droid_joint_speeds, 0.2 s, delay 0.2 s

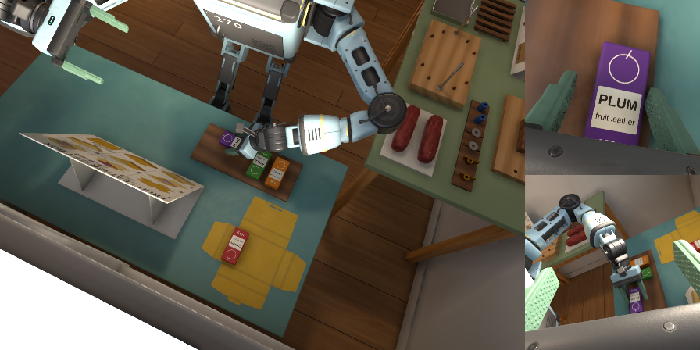R joints 109 34 -33 80 -56 87 -17, 533 -141 490, -6 94 -33, 95 -5 -30, 110. L joints 110 49 -110 115 -76 35 -46, 410 90 37, -7 -65 -76, -99 12 -1, 66. Torso joints 398. Base. Camera 904 273 1069, -38 -5 -93, -34 94 9

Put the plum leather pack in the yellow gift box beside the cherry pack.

[0.00, 0.00, 0.00, 0.00, 0.00, 0.00, 0.00, 0.00, 0.00, 0.00, 0.00, 0.00, 0.00, 0.00, 0.00, 0.65, 0.000, 0.000, 0.000, 0.00]
